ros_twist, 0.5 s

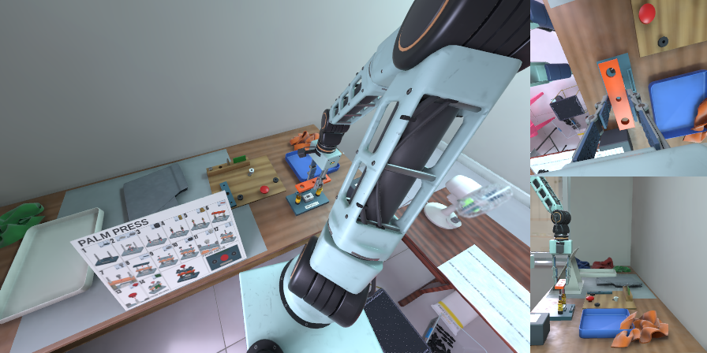R 386 -172 161, 0 0 -100, 98 19 0, 36. Base. Camera -6 119 736, 62 -13 -78, -21 -98 0

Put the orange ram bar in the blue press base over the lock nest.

twist: {linear: {x: 0.004, y: 0.001, z: -0.019}, angular: {x: 0.00, y: 0.00, z: 0.00}}
gripper: {position: 0.000}
cmd_vel: {linear: {x: 0.000, y: 0.000}, angular: {z: 0.000}}
